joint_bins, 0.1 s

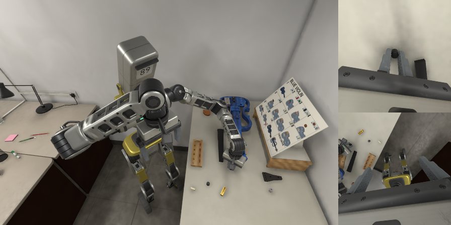R joints 130 18 -86 73 -56 115 -116, 397 -73 495, 0 0 -100, 0 -100 0, 110. L joints 38 53 -48 95 61 -89 -43, 435 316 19, 1 -1 -100, -96 -27 -1, 17. Torso joints 481. Base. Camera 704 -205 931, -65 37 -66, 56 83 -9

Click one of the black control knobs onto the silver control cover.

128 128 128 128 128 128 128 255 130 130 130 132 131 123 129 0 128 128 128 128
